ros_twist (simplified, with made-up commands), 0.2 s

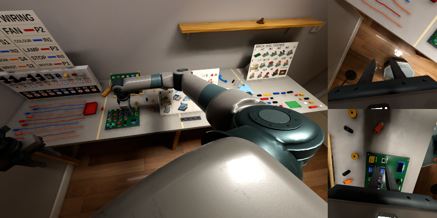R 619 -80 34, 0 0 -100, -90 43 0, 21. L 505 355 126, 0 0 -100, 27 -96 0, 50. Base. Head -33 54. Camera 118 -38 695, 49 -32 -81, -55 -84 0

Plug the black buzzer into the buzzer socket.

right_twist: {linear: {x: 0.001, y: 0.000, z: 0.015}, angular: {x: 0.00, y: 0.00, z: 0.00}}
right_gripper: {position: 0.021}
left_twist: {linear: {x: 0.000, y: 0.000, z: 0.000}, angular: {x: 0.00, y: 0.00, z: 0.00}}
left_gripper: {position: 0.050}
cmd_vel: {linear: {x: 0.000, y: 0.000}, angular: {z: 0.00}}
head: {pan: 0.00, tilt: 0.00}
